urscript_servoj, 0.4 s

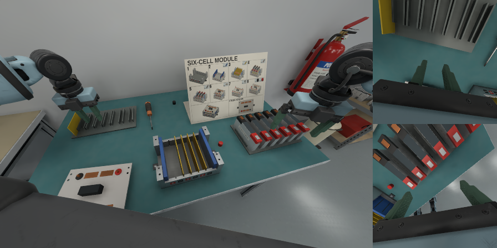R joints 122 54 -87 102 -84 97 -125, 501 -297 162, -1 0 -100, -12 -99 0, 110. L joints 140 70 -116 100 98 -86 52, 474 437 123, -1 -1 -100, 40 -92 1, 36. Torso joints 420. Base. Head 9 48. Camera 185 13 477, 66 11 -74, 16 -99 0
servoj([2.1249, 0.9430, -1.5234, 1.7795, -1.4737, 1.6995, -2.1784]) # right
rq_move(0) # right
servoj([2.4383, 1.2234, -2.0220, 1.7465, 1.7160, -1.5054, 0.8991]) # left
rq_move(172) # left
set_torso([0.420])
set_base([0.000, 0.000, 0.0000])
set_head([0.1576, 0.8322])

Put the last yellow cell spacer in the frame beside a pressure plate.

servoj([2.1255, 0.9430, -1.5231, 1.7793, -1.4733, 1.7005, -2.1784]) # right
servoj([2.4255, 1.2186, -2.0549, 1.3688, 1.7302, -1.5161, 0.5254]) # left
set_base([0.000, 0.000, 0.0001])
